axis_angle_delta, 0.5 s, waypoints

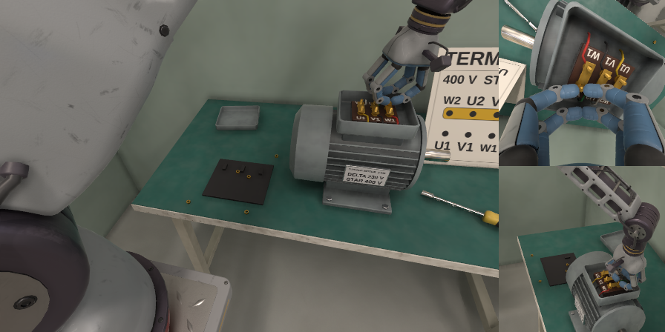R 801 -346 227, 3 19 -98, -42 90 16, 5, tips 18 -11 131, 18 10 131, -18 6 130, -18 -6 130. Base. Camera 225 -214 535, 70 23 -68, 25 -96 -7

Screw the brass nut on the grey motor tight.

position: 0.2 -0.7 -0.1; rotation: 0.00 0.00 -1.00 20.9; gripper: 0.0; thumb: 0.0 0.3 -0.2; index: 0.0 -0.7 -0.3; middle: 0.0 -0.3 -0.2; ring: 0.0 0.3 -0.2
base: 0.0 0.0 0.0
